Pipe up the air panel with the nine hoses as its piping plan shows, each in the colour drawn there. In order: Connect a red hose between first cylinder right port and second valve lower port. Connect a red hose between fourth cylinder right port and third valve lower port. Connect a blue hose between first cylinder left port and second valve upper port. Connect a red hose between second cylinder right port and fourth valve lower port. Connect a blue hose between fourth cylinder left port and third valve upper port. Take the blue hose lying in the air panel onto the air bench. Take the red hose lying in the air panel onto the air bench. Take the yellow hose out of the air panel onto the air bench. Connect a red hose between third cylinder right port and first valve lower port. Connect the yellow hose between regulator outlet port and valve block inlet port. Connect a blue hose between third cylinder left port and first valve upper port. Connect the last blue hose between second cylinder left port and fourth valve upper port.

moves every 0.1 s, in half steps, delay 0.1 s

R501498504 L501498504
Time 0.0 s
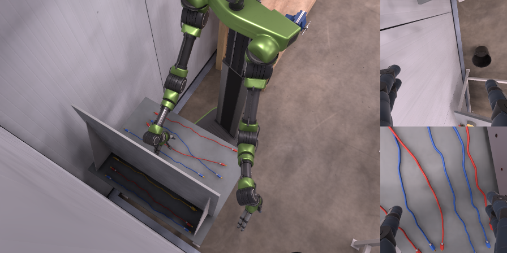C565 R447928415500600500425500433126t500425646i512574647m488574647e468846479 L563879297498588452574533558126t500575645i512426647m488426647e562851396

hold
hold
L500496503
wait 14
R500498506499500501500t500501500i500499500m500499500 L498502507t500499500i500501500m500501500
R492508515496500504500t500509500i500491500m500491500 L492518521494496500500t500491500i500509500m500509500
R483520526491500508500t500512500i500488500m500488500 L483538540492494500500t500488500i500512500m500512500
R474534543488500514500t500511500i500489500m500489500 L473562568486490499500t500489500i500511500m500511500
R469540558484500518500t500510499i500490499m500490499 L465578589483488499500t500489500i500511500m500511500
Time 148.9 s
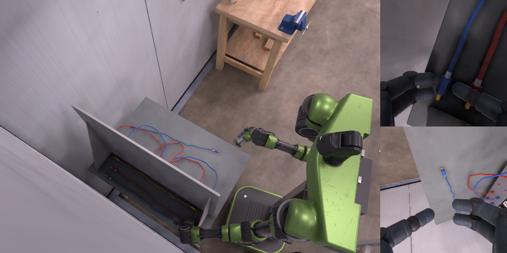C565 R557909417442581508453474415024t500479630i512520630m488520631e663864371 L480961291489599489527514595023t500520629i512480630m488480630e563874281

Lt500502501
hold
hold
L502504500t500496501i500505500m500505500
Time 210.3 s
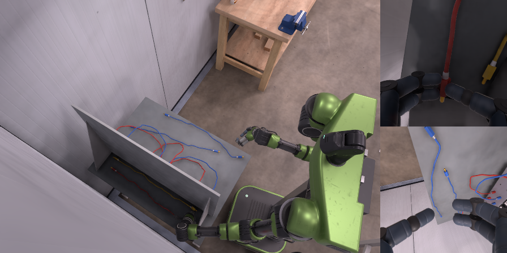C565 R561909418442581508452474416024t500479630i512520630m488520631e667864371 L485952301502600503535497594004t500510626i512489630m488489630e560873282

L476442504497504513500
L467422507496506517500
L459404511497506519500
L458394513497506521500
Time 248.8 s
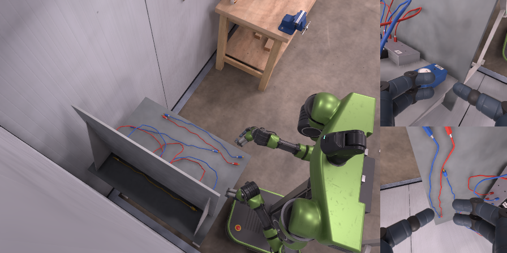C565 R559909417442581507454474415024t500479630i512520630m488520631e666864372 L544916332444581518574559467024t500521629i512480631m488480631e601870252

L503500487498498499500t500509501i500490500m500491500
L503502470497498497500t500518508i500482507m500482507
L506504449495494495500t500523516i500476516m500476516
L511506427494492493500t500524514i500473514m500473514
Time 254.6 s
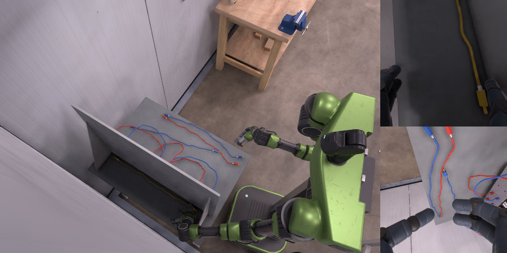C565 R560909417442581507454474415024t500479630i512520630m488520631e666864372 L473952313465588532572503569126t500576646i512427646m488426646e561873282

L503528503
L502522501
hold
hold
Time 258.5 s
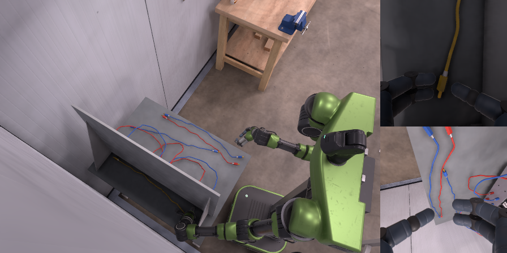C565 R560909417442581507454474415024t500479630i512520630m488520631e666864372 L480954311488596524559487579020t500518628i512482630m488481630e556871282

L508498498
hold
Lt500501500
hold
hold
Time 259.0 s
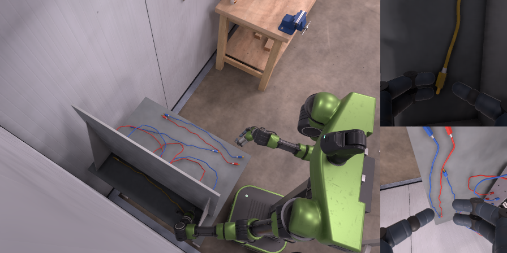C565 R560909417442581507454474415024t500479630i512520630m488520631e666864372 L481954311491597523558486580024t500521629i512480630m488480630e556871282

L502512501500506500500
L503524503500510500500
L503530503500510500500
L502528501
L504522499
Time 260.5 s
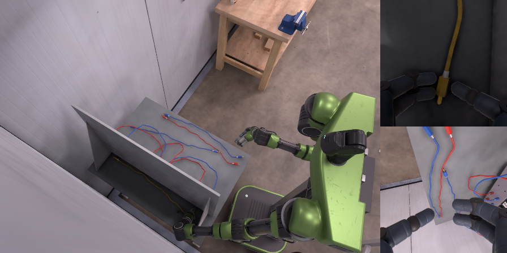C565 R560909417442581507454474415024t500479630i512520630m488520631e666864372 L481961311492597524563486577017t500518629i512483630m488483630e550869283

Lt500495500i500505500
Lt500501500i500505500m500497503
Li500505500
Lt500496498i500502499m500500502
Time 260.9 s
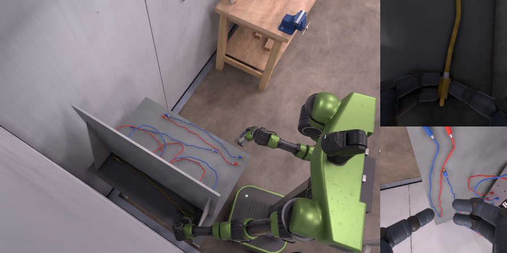C565 R560909417442581507454474415024t500479630i512520630m488520631e666864372 L480962311492597523563487577010t500515630i512488631m488486628e549869283

L506508501t500494498
L506506501i500500499m500499503
L506504501i500501499
L506500501
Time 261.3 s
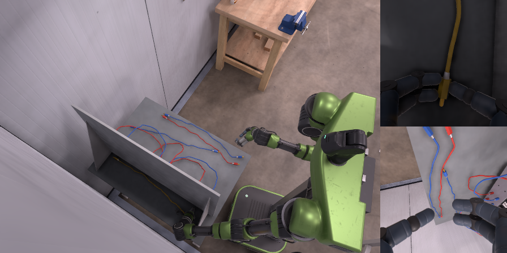C565 R560909417442581507454474415024t500479630i512520630m488520631e666864372 L481962311492597523563487577010t500514629i512488630m488486627e549869283

L504496501
L504492499
L504486499t500498499m500502501
L504478499
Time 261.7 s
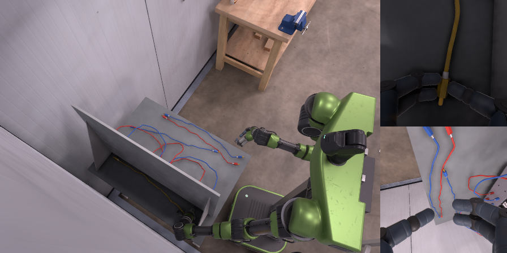C565 R560909417442581507454474415024t500479630i512520630m488520631e666864372 L481961311493597523563486577009t500513629i512488630m488485629e550869283

L502468500t500498499i500503498m500504498
L502462500t500497499i500504499m500504498
L500454500t500496498i500504498
L502452500i500505498m500504498
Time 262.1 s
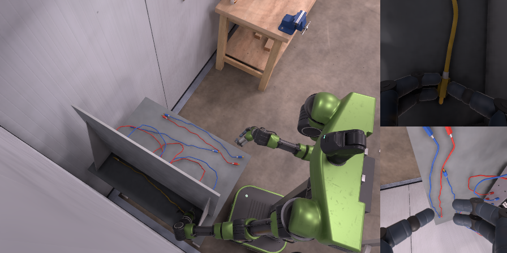C565 R560909417442581507454474415024t500479630i512520630m488520631e666864372 L481957311493597524563486577009t500513629i512488630m488486629e553870283

L502462500t500495497m500504498
Li500506497
Lt500494497m500505498
hold
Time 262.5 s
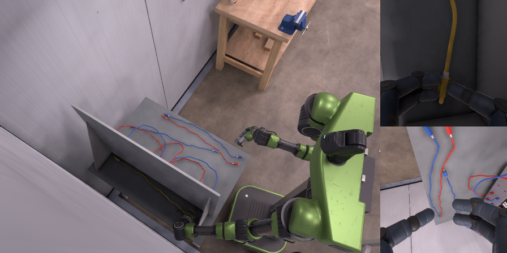C565 R560909417442581507454474415024t500479630i512520630m488520631e666864372 L481951311492597524563486577008t500512629i512489631m488487629e556871283

Lt500494497i500507496m500505497
hold
L502496500t500493497i500508496m500507497
L498486500499500502500
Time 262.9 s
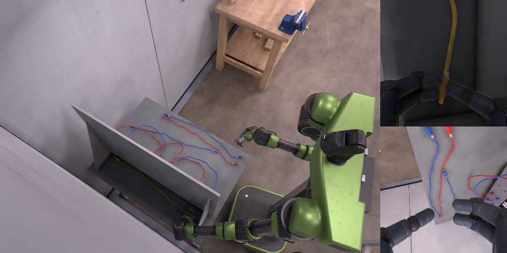C565 R560909417442581507454474415024t500479630i512520630m488520631e666864372 L481951311493597524563486577007t500512628i512489631m488487629e556871283

L490474500498502507500t500492496i500509495m500507496
L482456502496502509500t500491496m500508495
L478442501495502514500
L474432502493502514500t500490495i500510494m500509494
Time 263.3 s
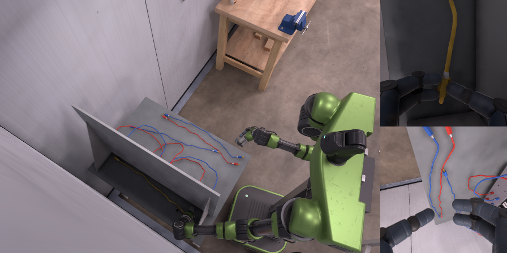C565 R560909417442581507454474415024t500479630i512520630m488520631e666864372 L479948311490597523563488576007t500512629i512489631m488487629e556871283

L471424501494504516500
L467414500492502518500i500511493m500510493
L465406500493502520500
L461396501491500525500t500489494i500512493m500511493
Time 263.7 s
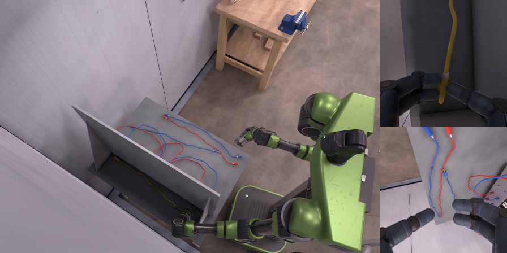C565 R560909417442581507454474415024t500479630i512520630m488520631e666864372 L474936311482597519565497576006t500512629i512489631m488487629e558872283

L460388503492500527500
L458378504494498526500t500488493i500513492m500512492
L456370504494496528500
L456362504497496530500
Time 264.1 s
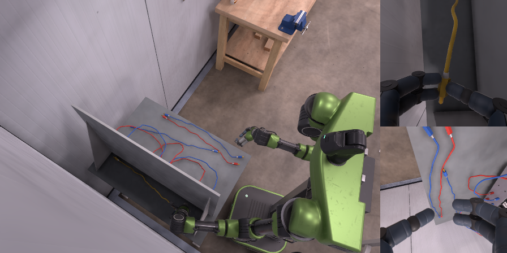C565 R560909417442581507454474415024t500479630i512520630m488520631e666864372 L467919311469594515565509576006t500511629i512489631m488487629e559872284

L456360506499494529500t500487493i500514491m500513491
L458358506501494529500
L462358505501494529500
L466358504503494530500
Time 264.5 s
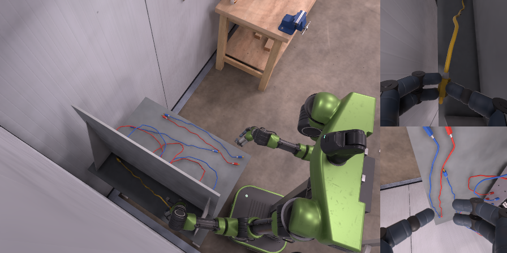C565 R560909417442581507454474415024t500479630i512520630m488520631e666864372 L459894312453587512560521578006t500511628i512489632m488487629e555871285

L468356504504494532500
L472356503505494532500
L474358502505494530500
L480376503506494525500t500488494i500514490m500514490
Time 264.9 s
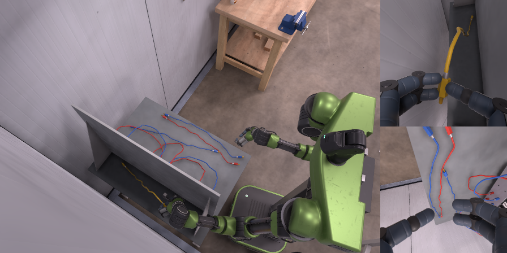C565 R560909417442581507454474415024t500479630i512520630m488520631e666864372 L454875313440579512554528580006t500511628i512489632m488487629e551869285

L486398501505494521500
L490416500505496519500
L492424500504496518500
L494432499504496516500
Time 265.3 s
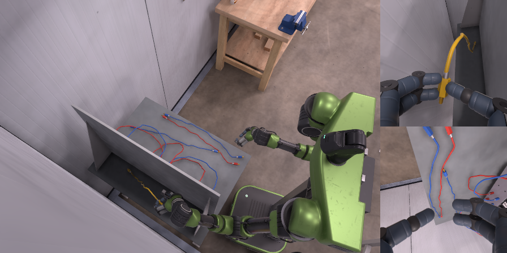C565 R560909417442581507454474415024t500479630i512520630m488520631e666864372 L450857313430571512547532582006t500511629i512489632m488487629e546867286

L498440499505498513500
L498446499505498511500
L497448497505498511500
L497450497503498512500
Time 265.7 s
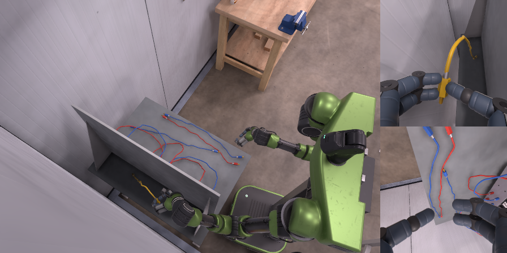C565 R560909417442581507454474415024t500479630i512520630m488520631e666864372 L449846313425565513543534583006t500511629i512489632m488487629e543866286

L499450496503498512500
L500450498503498512500
L501450496503498512500t500489495m500514489
L501450496503498512500
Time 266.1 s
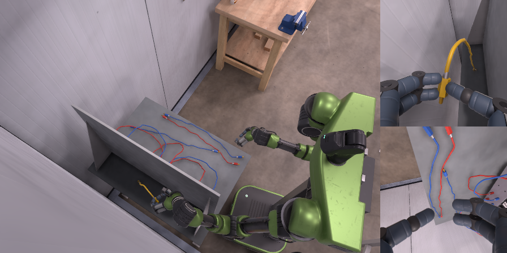C565 R560909417442581507454474415024t500479630i512520630m488520631e666864372 L448839313421560513540535585006t500511629i512489632m488487629e541864286

L501450496502496510500
L501450496502496510500
L501448496503498512500
L501444496503498514500
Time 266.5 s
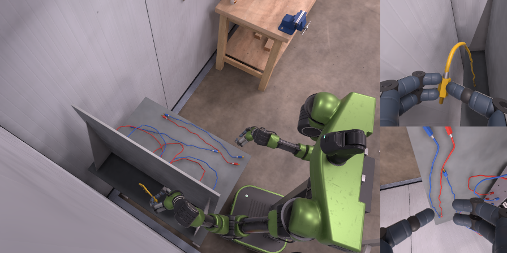C565 R560909417442581507454474415024t500479630i512520630m488520631e666864372 L448830312417555512536536586006t500512629i512489631m488487629e537862286

L502436493506498515500
L502428491506496515500
L504422491506496517500
L505404488505496521500t500487494i500515489m500515488
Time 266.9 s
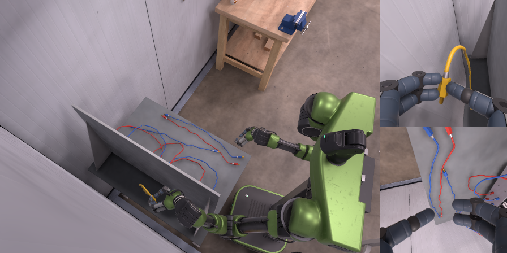C565 R560909417442581507454474415024t500479630i512520630m488520631e666864372 L447821311414549512533537587006t500512629i512489631m488487629e535861286

L509382486506496527500t500485492i500517487m500517487
L512366483507494531500t500483490i500518486m500518485
L516358482508494533500t500482489i500519485m500519485
L518356481508492533500
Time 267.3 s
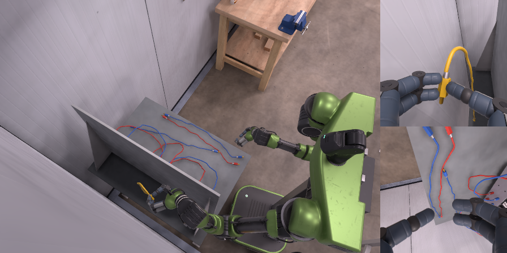C565 R560909417442581507454474415024t500479630i512520630m488520631e666864372 L448804309408537511526538589006t500512629i512489631m488487629e528856285

L521354483510492533500
L524354482510492533500
L527354483510494535500
L531356482510494535500
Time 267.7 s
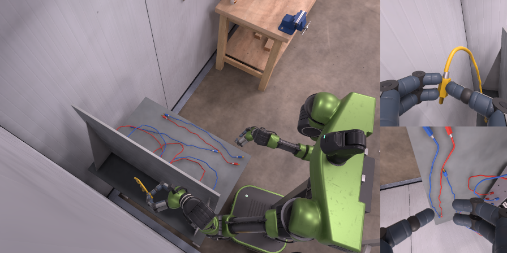C565 R560909417442581507454474415024t500479630i512520630m488520631e666864372 L450781306402520509516537592006t500511629i512489631m488487629e518848284

L533358482510492535500
L537358481510492535500
L539360482512492534500
L541370484512494532500t500483491m500519484
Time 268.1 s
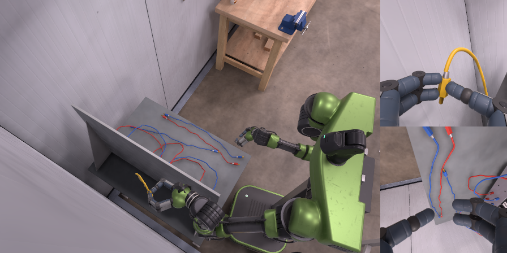C565 R560909417442581507454474415024t500479630i512520630m488520631e666864372 L454758303400501505506534594006t500511629i512489631m488487629e510837284

L540384486511494528500
L534408488508496523500
L527430492506498517500
L519456493505498511500
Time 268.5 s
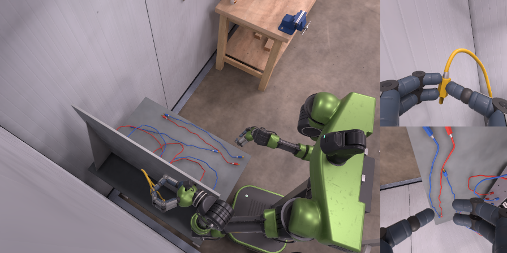C565 R560909417442581507454474415024t500479630i512520630m488520631e666864372 L460739301401485502498529596006t500511629i512489631m488487629e503826283

hold
hold
hold
Lt500485492
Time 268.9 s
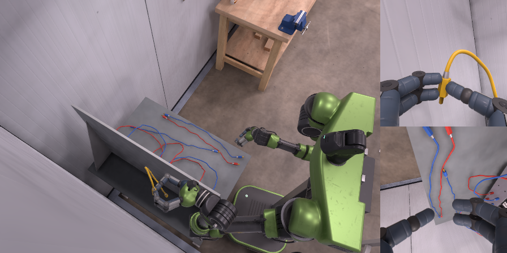C565 R560909417442581507454474415024t500479630i512520630m488520631e666864372 L462733300402481501496527596006t500511629i512489631m488487629e501823283

Lt500489495i500516487m500516486
Lt500490497i500515489m500515487
hold
Lt500488494i500516488m500516487
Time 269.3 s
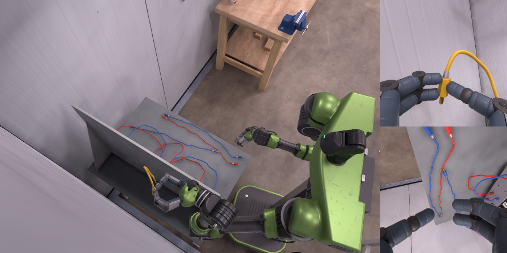C565 R560909417442581507454474415024t500479630i512520630m488520631e666864372 L462733300402481501495527596007t500512630i512489631m488488629e501823283

Lt500486492i500515488m500515488
Li500514489m500514489
Lt500484490
Lt500484491
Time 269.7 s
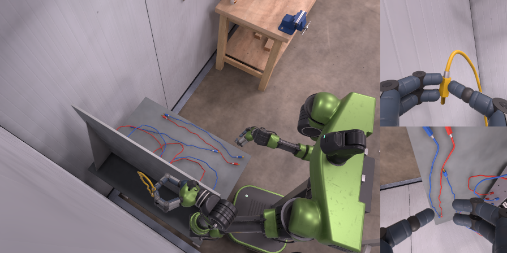C565 R560909417442581507454474415024t500479630i512520630m488520631e666864372 L462733300402481501495527596008t500514632i512490631m488488627e501823283

Lm500514490
hold
Lt500486492i500514490m500513491
hold
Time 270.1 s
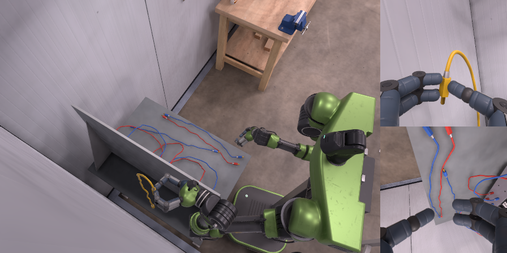C565 R560909417442581507454474415024t500479630i512520630m488520631e666864372 L462733300402481501495527596008t500514631i512490631m488488627e501823283

Lt500484490m500514490
Lt500484491
Lt500485492m500513491
hold
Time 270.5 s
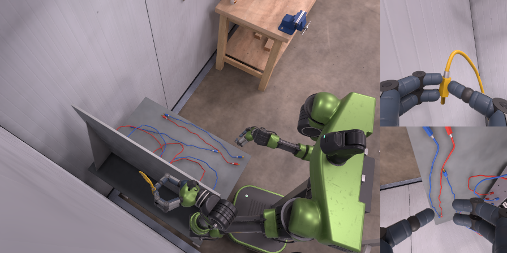C565 R560909417442581507454474415024t500479630i512520630m488520631e666864372 L462733300402481501495527596008t500514631i512490631m488488627e501823283

Lt500485491
hold
hold
hold
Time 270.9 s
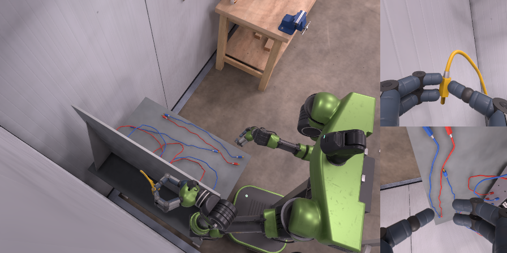C565 R560909417442581507454474415024t500479630i512520630m488520631e666864372 L462733300402481501495527596008t500514631i512490631m488488627e501823283

hold
hold
hold
Lm500513492
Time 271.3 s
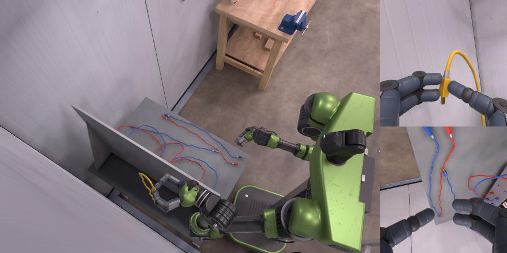C565 R560909417442581507454474415024t500479630i512520630m488520631e666864372 L462733300402481501495527596008t500514631i512490631m488488627e501823283

hold
hold
hold
hold
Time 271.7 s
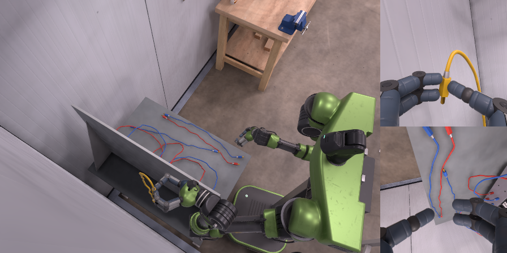C565 R560909417442581507454474415024t500479630i512520630m488520631e666864372 L462733300402481501495527596007t500514631i512490631m488488627e501823283

hold
hold
Lt500485491
hold
